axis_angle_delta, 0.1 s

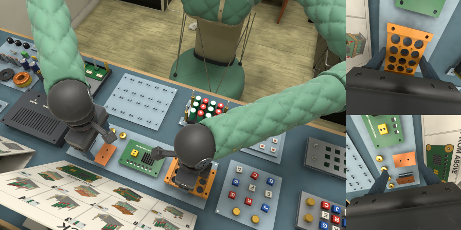R 949 -86 71, 0 0 -100, 100 1 0, 78. L 929 181 27, 0 0 -100, -100 1 0, 79. Base. Camera 1134 222 698, -47 -21 -86, -38 93 -1

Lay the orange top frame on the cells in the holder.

right position: 0.0 0.0 0.0
left position: -0.1 0.0 1.6; rotation: -0.95 -0.27 0.12 0.1; gripper: 7.0
base: 0.0 0.0 0.0
